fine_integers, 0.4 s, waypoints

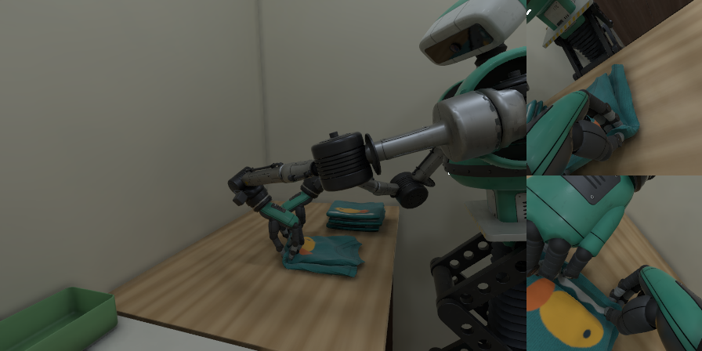R 524 -14 831, -3 -1 -100, 96 29 -3, 1, tips 17 42 123, 21 58 126, 4 57 125, -12 51 122, -27 53 109. L 499 114 830, -3 0 -100, 98 19 -3, 2, tips 16 -40 123, 22 -58 126, 4 -57 125, -13 -52 122, -27 -52 109. Base. Camera 218 871 1160, 40 -90 -15, -92 -40 -6
52374,-1442,83054,-18571,-25152,385,118,1739,4177,12298,2070,5840,12602,383,5749,12530,-1231,5148,12176,-2748,5271,10947,49889,11380,83024,-19828,-24089,363,212,1583,-4024,12285,2234,-5789,12585,351,-5683,12524,-1317,-5238,12217,-2717,-5221,10937,0,0,0

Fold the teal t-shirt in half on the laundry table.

54010,-188,83054,-17319,-26191,74,0,1735,5899,11569,2001,4390,12059,428,5104,12235,-1227,5112,12165,-2740,5268,10948,50017,12090,83024,-18622,-25278,107,0,1707,-5742,11546,2053,-4334,11995,443,-5074,12219,-1263,-5140,12195,-2798,-5317,10938,-23,0,0
